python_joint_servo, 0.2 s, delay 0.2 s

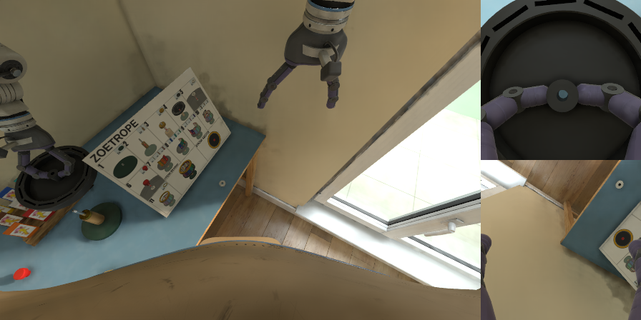R joints 124 8 -103 88 -84 33 77, 392 -118 1104, 0 0 -100, 0 100 0, 126, tips 0 -74 146, 0 74 147. L joints 101 42 -141 58 -85 39 13, 308 503 914, -46 -6 -89, -13 99 0, 19, tips 0 19 129, 0 -16 130. Torso joints 535. Base. Camera 88 2 1388, 50 0 -87, 0 -100 0
right.servo_j([2.160, 0.146, -1.793, 1.528, -1.470, 0.571, 1.347])
right.gripper.move(0.126)
right.move_thumb(0.000, -0.074, 0.146)
right.move_index(0.000, 0.074, 0.147)
left.servo_j([1.763, 0.726, -2.461, 1.008, -1.477, 0.673, 0.220])
left.gripper.move(0.019)
left.move_thumb(0.000, 0.019, 0.129)
left.move_index(0.000, -0.016, 0.130)
torso.move(0.535)
base.move(0.000, 0.000, 0.000)

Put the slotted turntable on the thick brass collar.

right.servo_j([2.153, 0.149, -1.795, 1.532, -1.466, 0.564, 1.348])
left.servo_j([1.953, 1.237, -2.282, 1.480, -1.469, 0.579, 1.019])
left.gripper.move(0.005)
left.move_thumb(0.000, 0.008, 0.123)
left.move_index(0.000, 0.002, 0.120)
torso.move(0.537)
